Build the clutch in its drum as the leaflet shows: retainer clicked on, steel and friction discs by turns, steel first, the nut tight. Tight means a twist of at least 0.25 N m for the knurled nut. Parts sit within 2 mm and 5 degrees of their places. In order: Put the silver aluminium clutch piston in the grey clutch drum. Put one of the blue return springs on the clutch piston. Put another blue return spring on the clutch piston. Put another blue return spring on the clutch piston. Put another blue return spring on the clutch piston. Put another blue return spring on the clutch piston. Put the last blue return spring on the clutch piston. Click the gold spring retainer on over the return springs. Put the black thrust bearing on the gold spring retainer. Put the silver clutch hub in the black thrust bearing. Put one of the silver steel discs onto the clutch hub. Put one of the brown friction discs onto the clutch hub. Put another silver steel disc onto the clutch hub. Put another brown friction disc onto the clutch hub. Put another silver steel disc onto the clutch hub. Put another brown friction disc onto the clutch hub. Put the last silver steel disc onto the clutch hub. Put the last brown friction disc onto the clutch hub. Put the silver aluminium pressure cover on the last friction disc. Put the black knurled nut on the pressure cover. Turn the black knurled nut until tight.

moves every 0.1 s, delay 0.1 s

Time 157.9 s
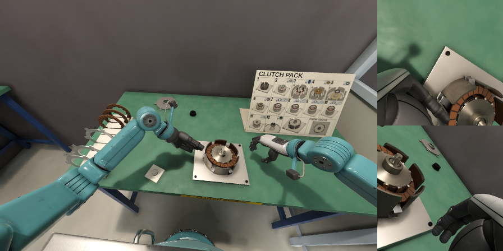C547 R571619320495599511458488590040t515519624i523574625m507574625e624576234 L511609321593522469514405474000t515464625i516444626m506457574e421597280

L503500497511514491500t500495500i500505499
L504500497511514491500t500495500
L504500497512514492500t500496499i500504499
L505499497512514492500t500495498i501506498m500500498
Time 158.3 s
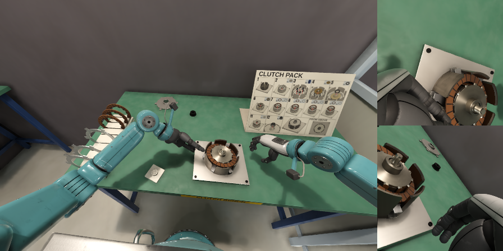C547 R571619320495599511458488590040t515519624i523574625m507574625e624576234 L512608319587516453495409458000t515460625i516448626m506457574e421598279

L505499496512514492500m500500497
L505499497513513492500m500500497
L504500497513513492500m500500497
L504500497513513493500
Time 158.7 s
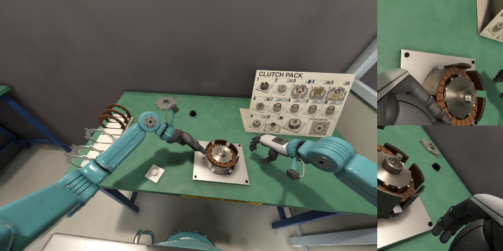C547 R571619320495599511458488590040t515519624i523574625m507574625e624576234 L514608318578517440475420445000t515460624i517449625m506457571e422598279

L505499497513513493500m500499498
L506499497513513493500t501496499i501504499
L505499497514513493500m500500499
L505499497514513494500
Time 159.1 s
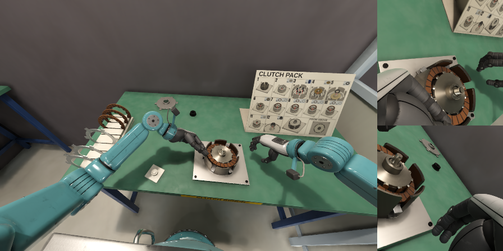C547 R571619320495599511458488590040t515519624i523574625m507574625e624576234 L515608316568521430456435438000t515460625i517449626m506456569e424598280

L505499497514513494500
L506498497514513494500t500496498
L506499498514513494500
L506499497514513494500
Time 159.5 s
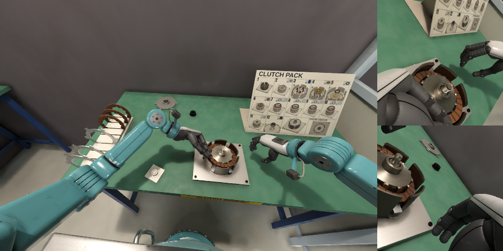C547 R571619320495599511458488590040t515519624i523574625m507574625e624576234 L517608314556531423439452436000t515460624i517449626m506456568e427597282

L506498497514513494500i500503499
L505498497515512495500t500496499
L505498498515512495500
L506498498514513495500i501503499
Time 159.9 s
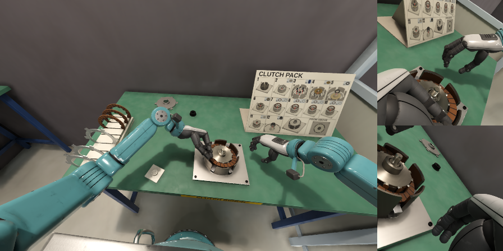C547 R571619320495599511458488590040t515519624i523574625m507574625e624576234 L519608313545544422425471441000t515461624i517449625m506456568e430596285

L506498498514513496500
L505498497514513496500
L505498497515513496500
L506498498515513496500t500497499
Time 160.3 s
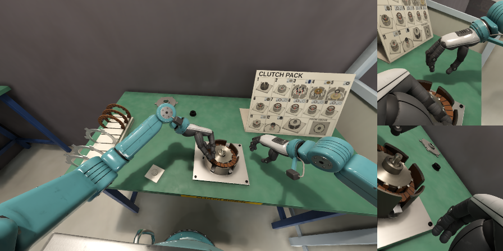C547 R571619320495599511458488590040t515519624i523574625m507574625e624576234 L521607312533557425413488452000t515460624i517449626m506456568e434594287

L505498498515513497500
L505498498514513497500
L505498497514514497500
L505498498514514497500
